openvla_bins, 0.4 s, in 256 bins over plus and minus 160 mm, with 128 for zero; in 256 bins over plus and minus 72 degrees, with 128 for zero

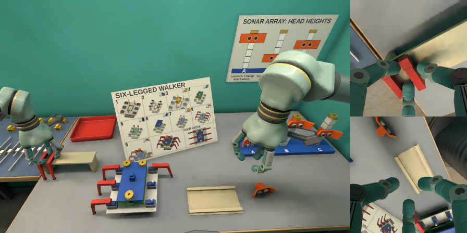R 206 115 463, 0 79 62, -84 33 -43, 31, tips 0 -23 147, 20 11 147, -20 12 147. L -466 147 645, 0 79 61, 100 -3 4, 28, tips 0 22 147, 19 -11 146, -19 -11 146. Base. Head -13 38. Camera 602, 0 -79 -62

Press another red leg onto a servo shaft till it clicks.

128 128 128 128 128 128 55 128 128 128 128 128 128 128 128 128 128 128 128 128 128 128 33 128 124 128 125 130 128 131 130 128 128 128 128 128 128
